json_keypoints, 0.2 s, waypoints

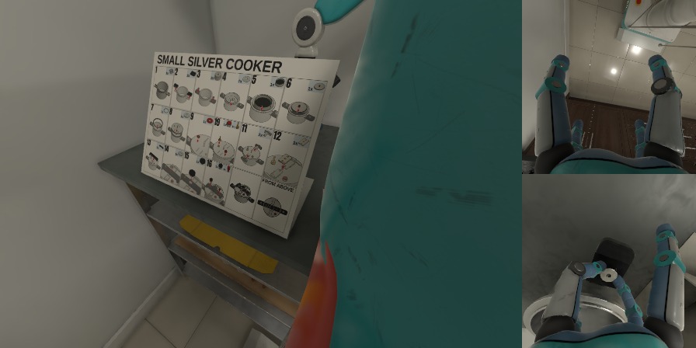R 286 -584 94, 0 0 -100, 33 95 0, 17, tips 0 -15 123, 81 0 120, 0 16 123, -80 0 120. L 299 297 166, 0 0 -100, -50 -87 0, 126, tips 0 73 123, 73 0 123, 0 -73 123, -73 0 123. Base. Head -60 38. Camera 119 -75 291, 39 -68 -62, -87 -50 0
{"right": {"points": [286.3, -584.4, 214.1, 279.9, -601.8, 94.1, 292.0, -566.6, 94.1], "thumb": [0.0, -14.9, 122.9], "index": [81.1, 0.0, 119.5], "middle": [0.0, 15.7, 123.2], "ring": [-79.6, 0.0, 119.9]}, "left": {"points": [299.3, 297.0, 285.8, 262.9, 234.0, 165.6, 335.8, 360.5, 165.9], "thumb": [0.0, 72.7, 123.1], "index": [72.8, 0.0, 123.1], "middle": [0.0, -72.8, 123.1], "ring": [-72.8, 0.0, 123.1]}, "base": [0.0, 0.0, 0.000], "head": [-1.046, 0.662]}

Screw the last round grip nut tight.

{"right": {"points": [286.4, -585.1, 214.4, 282.5, -595.6, 94.4, 289.8, -574.4, 94.4], "thumb": [0.0, -4.7, 117.5], "index": [76.8, 0.0, 121.6], "middle": [0.0, -1.3, 114.1], "ring": [-76.3, 0.0, 121.6]}, "left": {"points": [299.9, 297.0, 286.5, 263.5, 234.0, 166.3, 336.4, 360.5, 166.6]}, "base": [0.1, 0.0, 0.000], "head": [-1.044, 0.663]}
